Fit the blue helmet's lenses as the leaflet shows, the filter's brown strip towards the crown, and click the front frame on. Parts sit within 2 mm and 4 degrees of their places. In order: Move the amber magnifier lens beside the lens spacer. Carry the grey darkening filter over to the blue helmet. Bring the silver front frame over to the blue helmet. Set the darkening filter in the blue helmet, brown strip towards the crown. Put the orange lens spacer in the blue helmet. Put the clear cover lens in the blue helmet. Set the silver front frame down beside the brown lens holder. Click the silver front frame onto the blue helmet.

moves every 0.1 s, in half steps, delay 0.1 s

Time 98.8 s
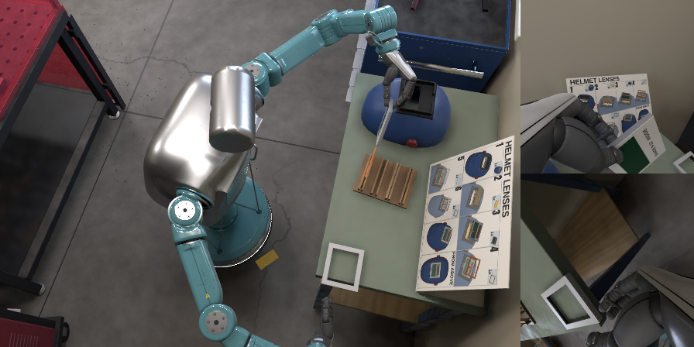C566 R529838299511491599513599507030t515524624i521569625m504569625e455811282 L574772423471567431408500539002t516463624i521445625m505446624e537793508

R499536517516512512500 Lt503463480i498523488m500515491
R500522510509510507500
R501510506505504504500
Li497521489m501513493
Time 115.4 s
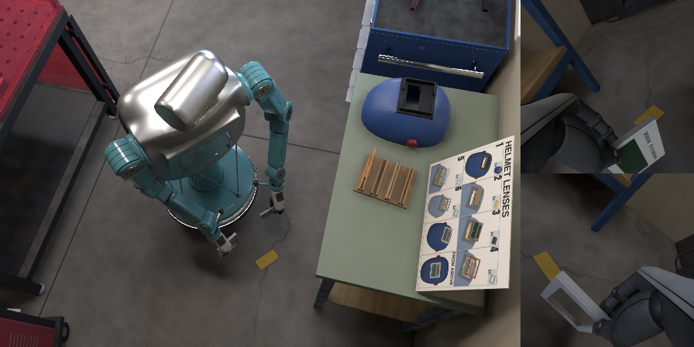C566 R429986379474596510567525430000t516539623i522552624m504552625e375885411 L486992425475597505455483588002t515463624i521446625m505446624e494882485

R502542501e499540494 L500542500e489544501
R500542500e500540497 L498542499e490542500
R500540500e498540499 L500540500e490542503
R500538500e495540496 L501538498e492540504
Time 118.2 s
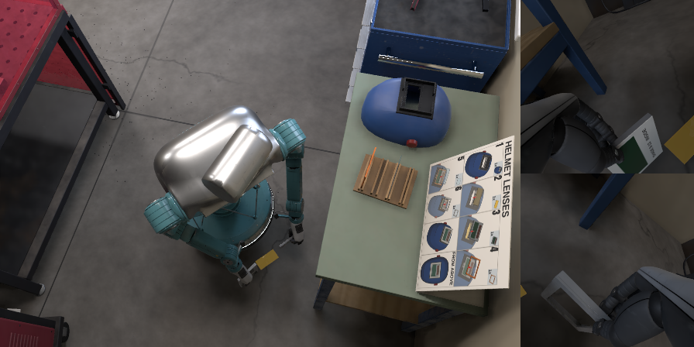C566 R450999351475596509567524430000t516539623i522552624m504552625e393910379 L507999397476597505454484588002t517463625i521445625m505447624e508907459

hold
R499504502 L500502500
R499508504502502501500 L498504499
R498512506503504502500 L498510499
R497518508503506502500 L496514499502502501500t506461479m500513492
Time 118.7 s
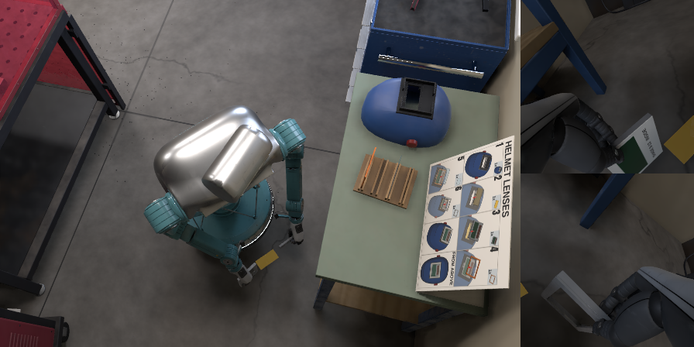C566 R450999351475596510567524429000t516539623i522552624m504552625e394910380 L507999396476597505454484588002t517463625i521445625m505447624e508907459

R498522509503508502500 L494516498
R499522512503508502500 L495518496502502501500m501512494
R500522513503506502500 L495520496502502501500m502507497
R497524513506506502500 L495522496m502509496
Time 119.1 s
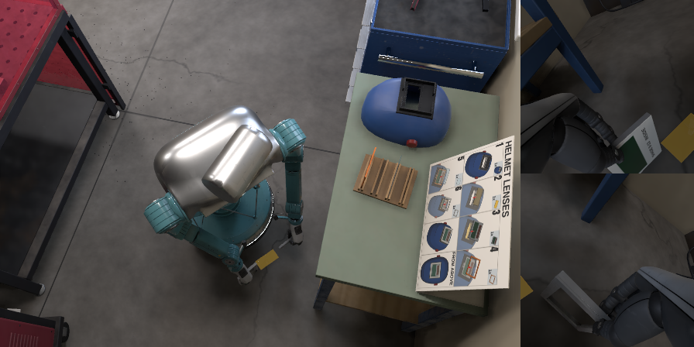C566 R450999353474596513562527427000t516539623i522552624m504552625e398910380 L506999396475597506456483588002t517463625i521445625m503448623e508909455

R497522513506506502500 L494522495502502501500t505462479m500513492
R497520513503508502500e519502489 L495522496m501512494
R499520514503508502500e519504485 L496522495502502501500
R499522512503508502500e522504484 L496520495502502501500m500512493
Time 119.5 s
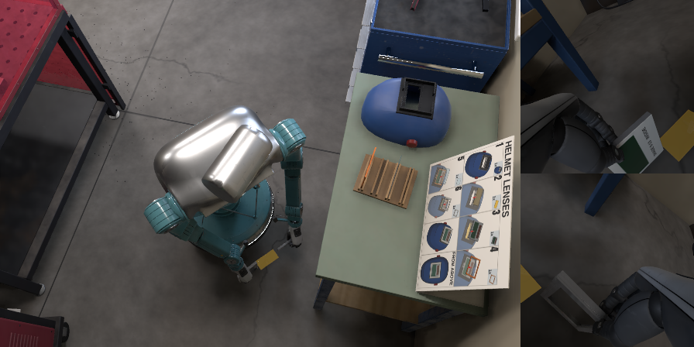C566 R449999357473595518558531425000t516539623i522552624m504552625e402911378 L505999395474596507457482588002t517463624i521445625m505447624e507910448

R499522512505506504500e524502486 L496518495
R495520509505506504500e523502483 L498516496500502500500t504462480m502510495
R497516508e517500485 L495512496t504462479m503506497
R498510506503502500500e510500490 L497506498
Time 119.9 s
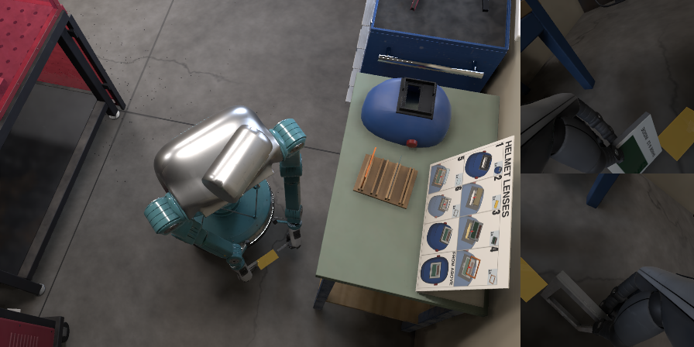C566 R449999359472593522553535423000t516539623i522552624m504552625e407911375 L504999394474596508458481589002t517463624i521445625m502448624e506912440

Re505500494 L498504499502500501500m501511494
hold
L500500500
Lt504463480m503510495
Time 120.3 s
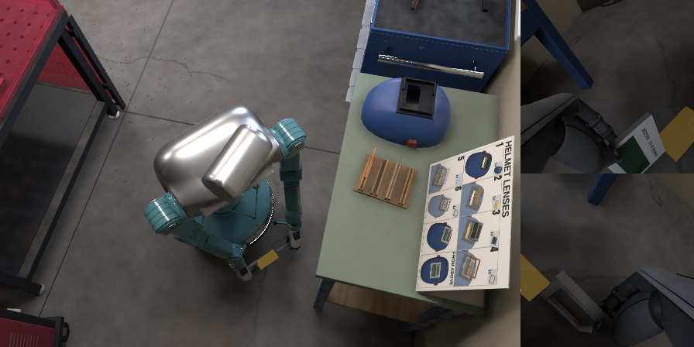C566 R449999360472593523553535423000t516539623i522552624m504552625e409911373 L504999394474596509459481589002t517463624i521445625m502447624e506912437

hold
hold
R499502502 Lm501513493
R498502503 L500500503
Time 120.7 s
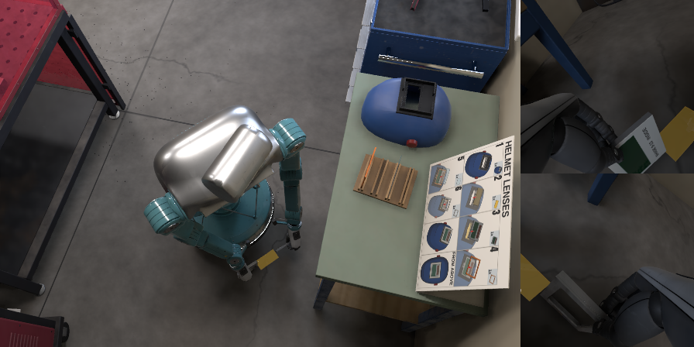C566 R449999360472593523553535423000t516539623i522552624m504552625e409911373 L504999394474596509459481589002t517463624i521445625m505446625e506912437

Lt503463480m500514492
Lm499515491
hold
hold
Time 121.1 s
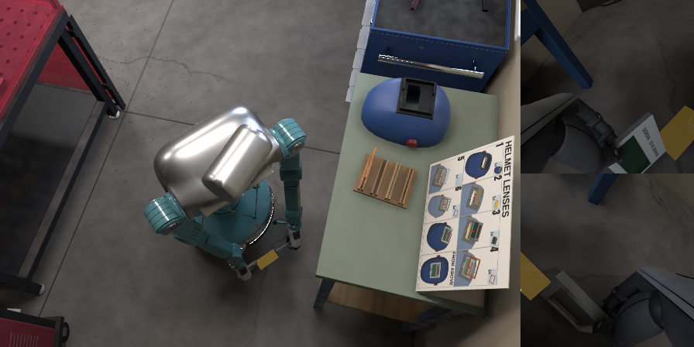C566 R448999360472593523553535423000t516539623i522552624m504552625e409911373 L504999394474596509459481589002t517463624i521445625m506447624e506912438

hold
hold
Lm498516491
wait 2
Lm499514492
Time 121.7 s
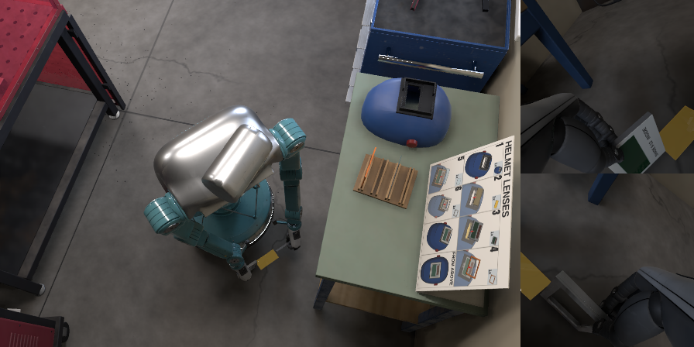C566 R448999360472593523553535423000t516539623i522552624m504552625e409911373 L504999394474596509459481589002t517463624i521445625m506447624e506912438

Rt505537478
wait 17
Lt501462480
hold
hold
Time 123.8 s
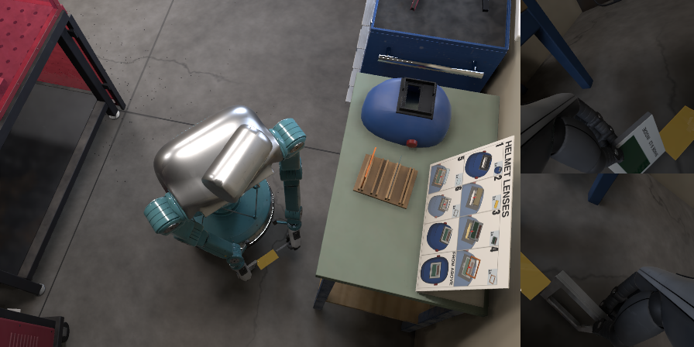C566 R448999360472593523553535423000t516539623i522552624m504552625e409911373 L504999394474596509459481589002t517463624i521445625m506447624e506912438

hold
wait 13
R500502500 L498502499500500497500
R503504500e506502489 L498504499501500496500
R503506500e510502487 L497504498502500497500
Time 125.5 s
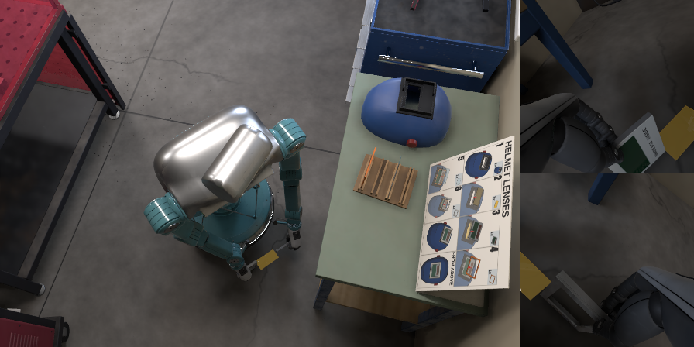C566 R448999360472593523553535423000t516539623i522552624m504552625e409911373 L504999394475596509458481589002t517463624i521445625m506447624e505912437

R500508500499500502500e513502487 L498504499504500495500
R502508501e516500489 L497504498502500494500
R501508498e516500489 L497504498502502494500
R501506498e514500488 L498502496
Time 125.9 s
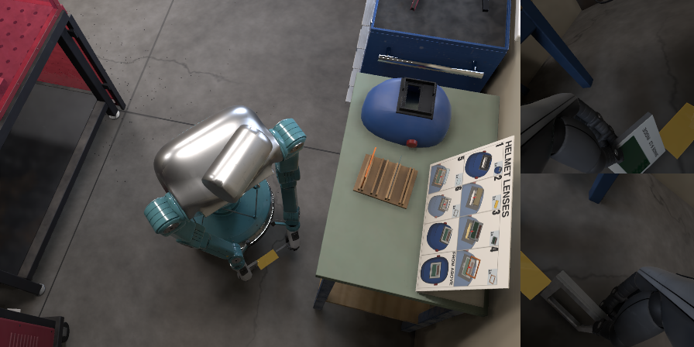C566 R448999360471593523553535423000t516539623i522552624m504552625e412911371 L503999394478597510458481589002t517463624i521445625m506447624e502912435

R502504501e513500490 L500504497501500498500
R501504498e512500491 L500504500
Re508500493
R500502500 L500502500
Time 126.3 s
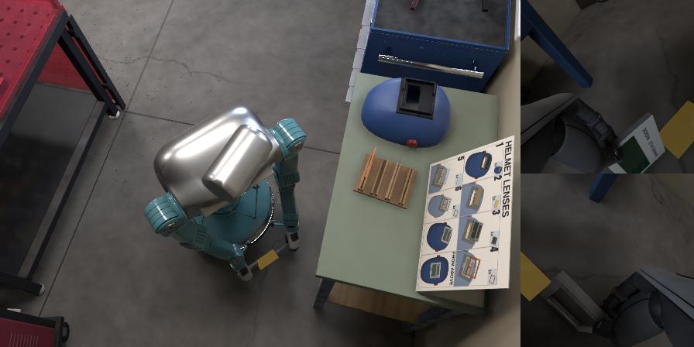C566 R449999360471593523552535423000t516539623i522552624m504552625e414911369 L503999394480597511458481589002t517463624i521445625m506447624e501912432

R500502500 L498504499
hold
R500502500e503500492 L500502500
R500502500e505500491
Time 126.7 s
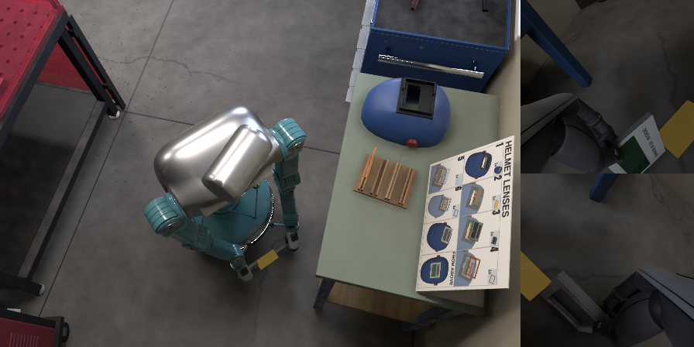C566 R449999360471593523553535423000t516539623i522552624m504552625e416911368 L503999394480597511458481589002t517463624i521445625m506447624e501912429

R498502499e504500495
Re501500498
hold
hold
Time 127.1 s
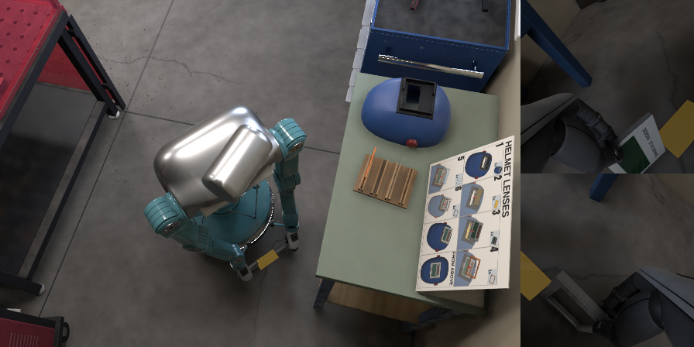C566 R449999360471593523553535423000t516539623i522552624m504552625e416911367 L503999394480597511458481589002t517463624i521445625m506447624e502912429

hold
R502500501 L498502499
hold
R503500500 L497500498
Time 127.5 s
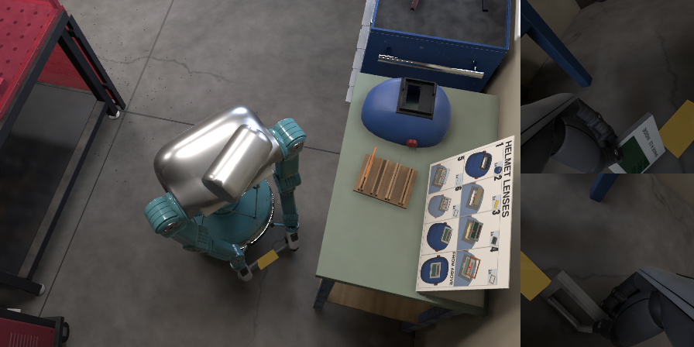C566 R449999360471593523552535423000t516539623i522552624m504552625e416911367 L503999393480597511458481589002t517463624i521445625m506447624e502912428

R503500500e506500492 L498500499
R503500502e508500493 L497500498e503500492
R502500501e505500496 L497500498e502500497
R505500504e504500498 L498500499e499502502
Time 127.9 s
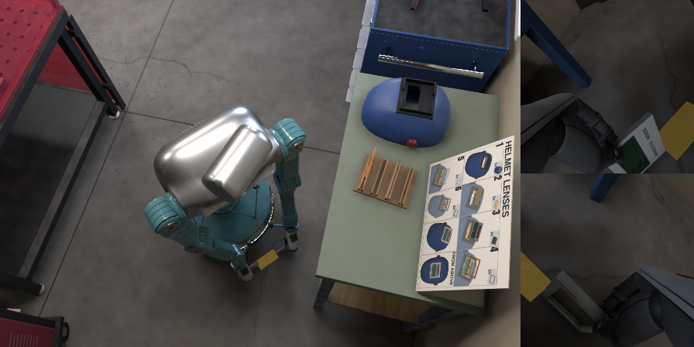C566 R449999361471593523552535423000t516539623i522552624m504552625e417911366 L502999393480597511458481589002t517463624i521445625m506447624e502912427

Re505500496 L498500496e499502502
R503500502 Le500500497
L498500499
R503500500 L497500498
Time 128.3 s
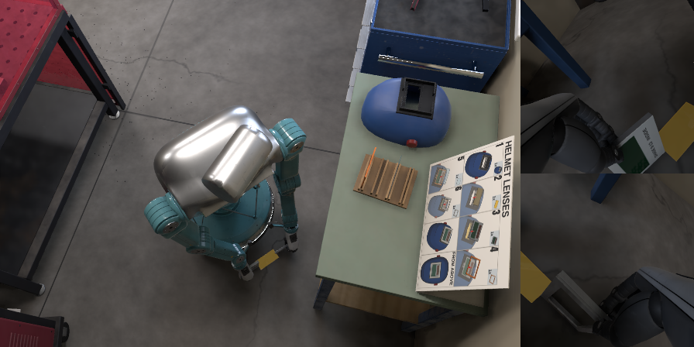C566 R450999361471593523552535423000t516539623i522552624m504552625e418911365 L502999393480597511458481589002t517463624i521445625m506447624e502912427

hold
hold
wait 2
R500498500 L499498502
L500498503499500502500
